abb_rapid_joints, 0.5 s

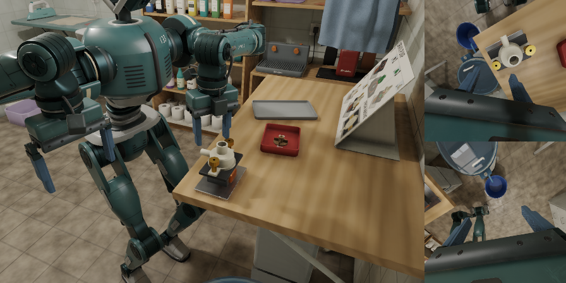R joints 114 75 -90 107 -77 110 -145, 382 -381 214, 0 0 -100, 0 -100 0, 110. L joints 100 -3 -83 71 98 -99 -128, 449 -87 173, 0 -1 -100, 39 92 0, 63. Torso joints 358. Base. Camera 857 -560 560, -55 64 -54, 76 65 0
T_ROB_R: MoveAbsJ [114.3,75.2,-90.0,107.2,-76.5,110.4,-145.4], vmax, fine, tool0;
T_ROB_R: g_MoveTo 110.0;
T_ROB_L: MoveAbsJ [100.5,-2.7,-83.3,71.3,97.9,-98.7,-127.9], vmax, fine, tool0;
T_ROB_L: g_MoveTo 63.2;
Set_torso [357.6];
Set_base [0.0,0.0,0.0];

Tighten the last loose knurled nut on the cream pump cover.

T_ROB_L: MoveAbsJ [105.4,-3.5,-82.9,71.6,102.6,-100.4,-88.5], vmax, fine, tool0;
T_ROB_L: g_MoveTo 70.2;
Set_base [-0.1,0.0,0.0];
